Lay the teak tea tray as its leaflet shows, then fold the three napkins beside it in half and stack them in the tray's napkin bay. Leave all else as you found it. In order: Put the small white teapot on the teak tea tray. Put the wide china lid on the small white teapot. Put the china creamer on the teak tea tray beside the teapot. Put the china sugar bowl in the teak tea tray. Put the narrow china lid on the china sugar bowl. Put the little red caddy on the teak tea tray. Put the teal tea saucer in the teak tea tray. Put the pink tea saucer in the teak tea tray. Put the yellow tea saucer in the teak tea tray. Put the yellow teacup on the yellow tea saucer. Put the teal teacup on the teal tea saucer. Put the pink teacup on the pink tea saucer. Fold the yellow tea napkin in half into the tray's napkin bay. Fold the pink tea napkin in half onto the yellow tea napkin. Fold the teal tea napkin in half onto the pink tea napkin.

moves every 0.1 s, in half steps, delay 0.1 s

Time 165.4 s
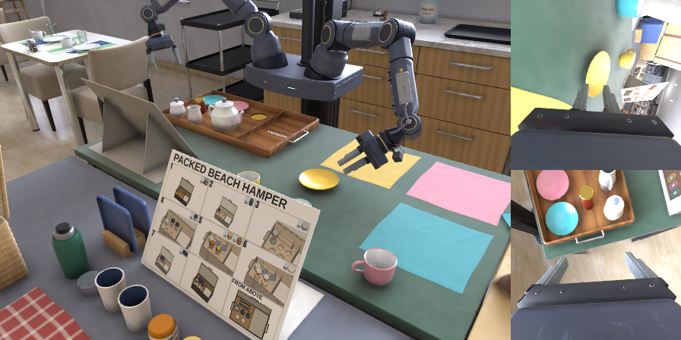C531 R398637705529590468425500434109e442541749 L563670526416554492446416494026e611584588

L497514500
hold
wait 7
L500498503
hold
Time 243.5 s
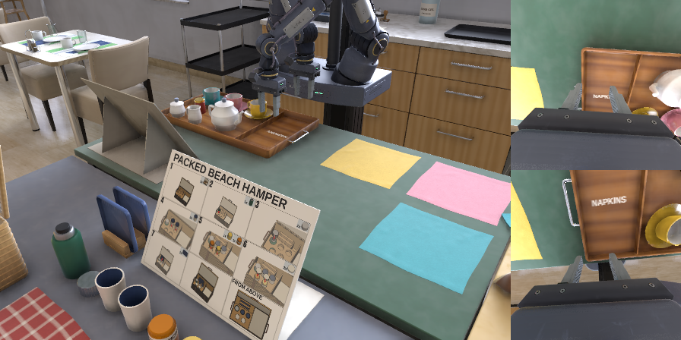C531 R548645622500600500423500564050e522527665 L515645581500600500423500564051e575539598

B493569500
L503500500 B493571500
B493572500
B493570500
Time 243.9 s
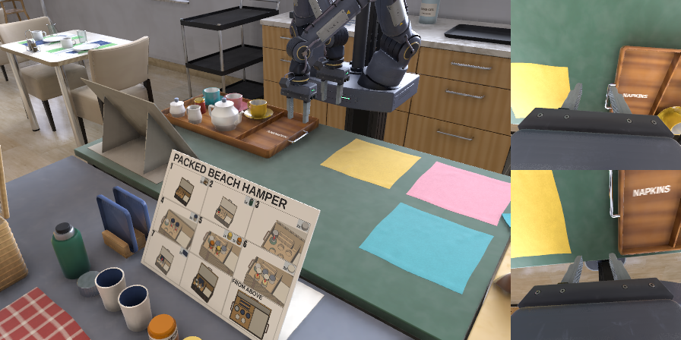C531 R576645603500600500423500564050e547527649 L543645563500600500423500564051e600539582

B493569500
B494567500
B495562500
B495556500
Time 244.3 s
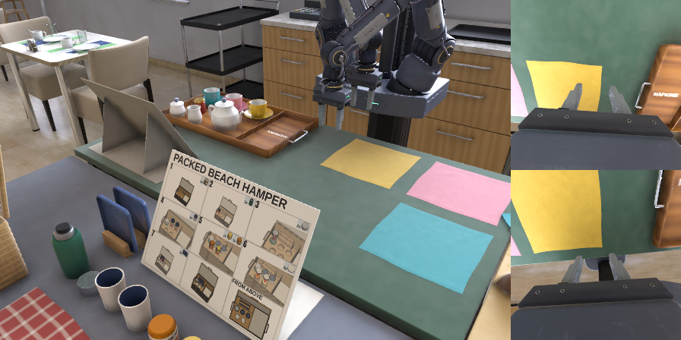C531 R596645590500600500423500564050e570527634 L563645550500600500423500564051e623539566

B495547501
B496540500
B497531500
B498522500
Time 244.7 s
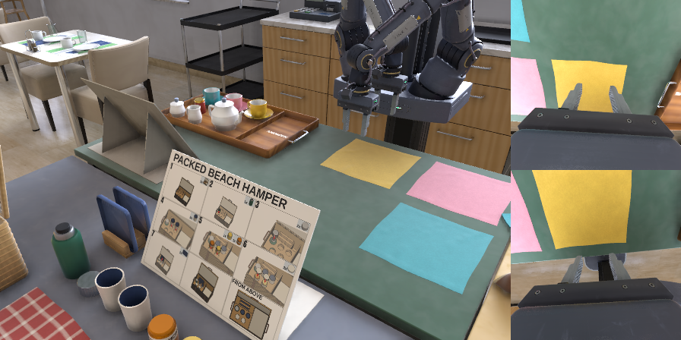C531 R612645580500600500423500564050e584527624 L578645540500600500423500564051e637539557

B499511500
hold
hold
hold
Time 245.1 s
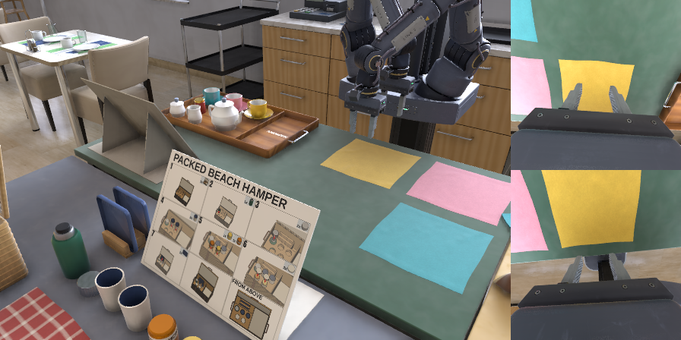C531 R613645579500600500423500564050e587527623 L579645539500600500423500564051e639539555

hold
hold
hold
L500500503
R500506503 L500508503
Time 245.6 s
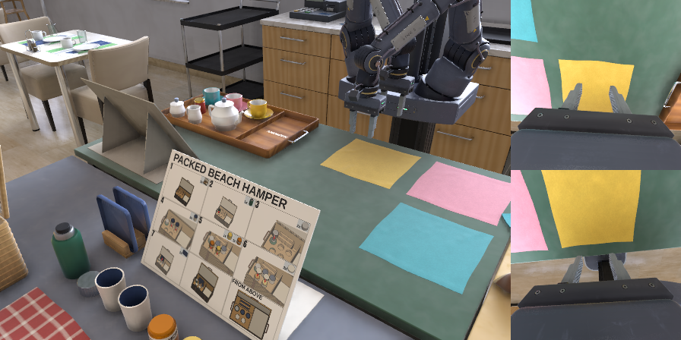C531 R613645579500600500423500564050e587527623 L579645539500600500423500564051e640539555

R501516502 L501518502
R501526502 L501532502
R500536503 L501544502
R500544503 L500556503
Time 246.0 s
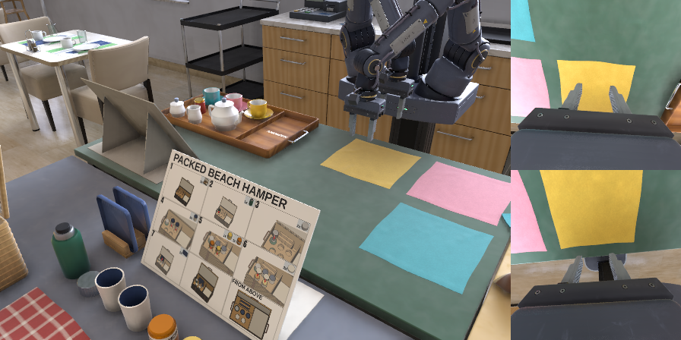C531 R613649579500600500423500564050e588529619 L579650539500600500423500564051e637542554

R500552503 L497564503
R498556501 L497570503
R498558501 L498570501
R500556503 L500560503
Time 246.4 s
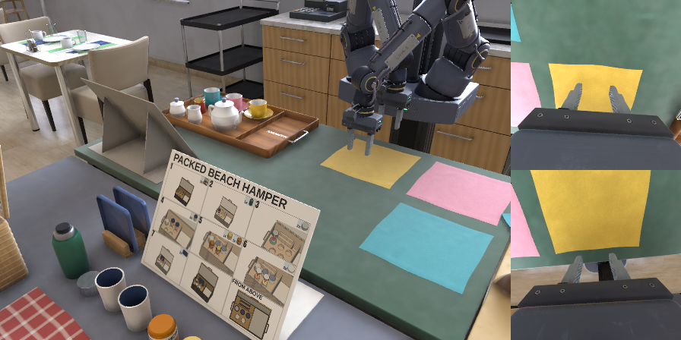C531 R612660579500600500423500564050e592535611 L579664539501600500423500564051e630549552

R500556503 L501550504
R500548500 L501536502
R500540500 L501526502
R501530502 L501514502
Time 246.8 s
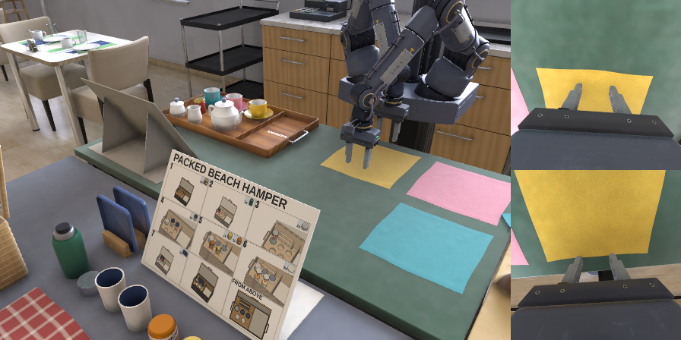C531 R612671579500600500423500564050e595541604 L579674539500600500423500564051e627554550

R500520503 L500504503
R500510503
hold
hold
